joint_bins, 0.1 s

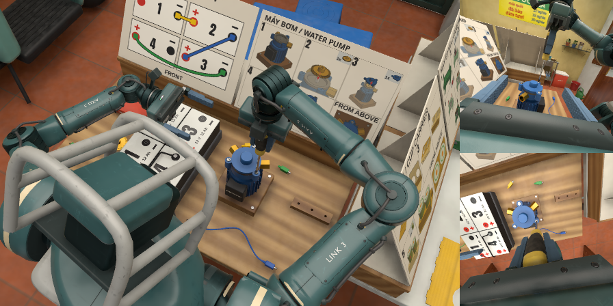R joints 114 24 -97 95 -68 91 -110, 438 -62 310, 0 0 -100, 0 -100 0, 29. L joints 38 50 -43 92 -32 63 -86, 466 128 244, 0 -100 0, -100 0 0, 110. Torso joints 355. Base. Camera -98 -231 1163, 48 22 -85, 47 -88 3

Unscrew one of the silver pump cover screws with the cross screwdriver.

128 128 128 128 128 128 128 0 128 128 128 128 128 128 128 255 128 128 128 128
